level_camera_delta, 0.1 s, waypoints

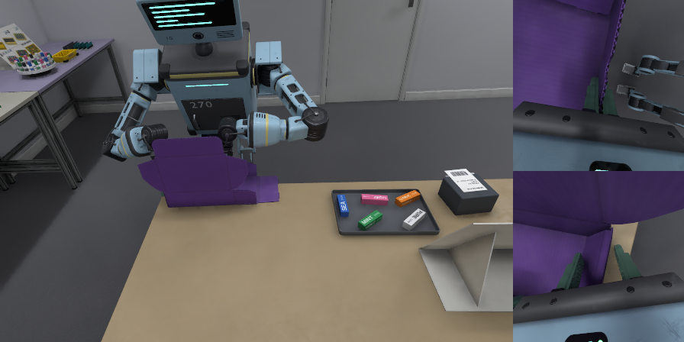R -355 734 895, 20 84 -50, -92 -1 -38, 51. L -216 759 1014, -38 93 -1, 1 2 100, 3. Base. Camera 782, -4 60 80, 100 6 0

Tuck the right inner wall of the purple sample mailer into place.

R499507505502518502497 L500501500500502500497 B500500500
